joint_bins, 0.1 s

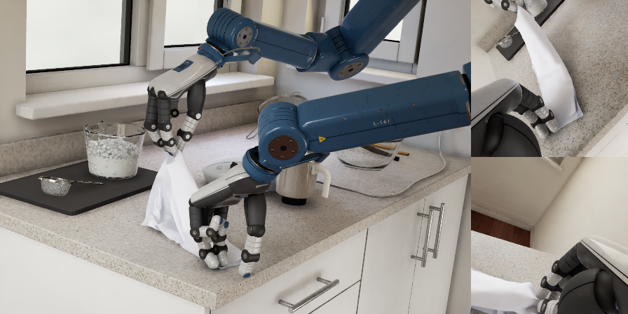R joints -31 38 32 119 33 -66 23, 469 -656 162, 2 -1 -100, 90 -43 2, 0, tips 21 59 176, 33 75 178, 8 76 177, -15 60 82, -31 58 74. L joints 56 -20 -88 36 82 -49 -52, 626 -383 25, 6 9 -99, 17 98 10, 45, tips 22 -33 177, 34 -98 178, 9 -100 178, -14 -58 94, -30 -56 84. Torso joints 671. Camera 1674 309 532, -81 -54 -24, -57 82 8

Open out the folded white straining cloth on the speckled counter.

128 128 128 128 128 128 128 1 128 128 128 128 128 128 128 128 128 128 128 128 128 128 128 128 128 128 128 128 128 128 84 128 128 128 128 128 128 128 128 128 128 128 128 128 128 128 128
